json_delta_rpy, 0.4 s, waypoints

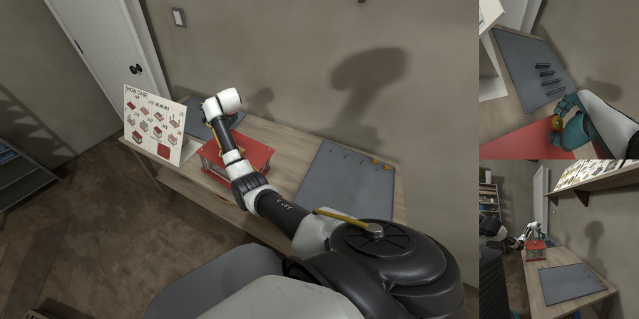R 649 -265 160, 0 0 -100, 93 -37 0, 35, tips 15 22 125, 24 72 126, 6 72 125, -10 40 66, -21 39 59. Base. Camera 77 -39 637, 58 -30 -76, -45 -89 1

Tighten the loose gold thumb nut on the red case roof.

{"arm": {"position": {"x": 0.1, "y": 0.9, "z": 0.0}, "rotation": {"roll": 0.1, "pitch": 0.1, "yaw": 3.4}, "grip": 0.34, "thumb": {"thumb_x": 0.0, "thumb_y": 3.4, "thumb_z": 0.0}, "index": {"index_x": 0.0, "index_y": -3.2, "index_z": 0.0}, "middle": {"middle_x": 0.0, "middle_y": -2.8, "middle_z": 0.0}, "ring": {"ring_x": 0.3, "ring_y": -0.2, "ring_z": -0.2}, "little": {"little_x": 0.3, "little_y": -0.1, "little_z": -0.1}}}
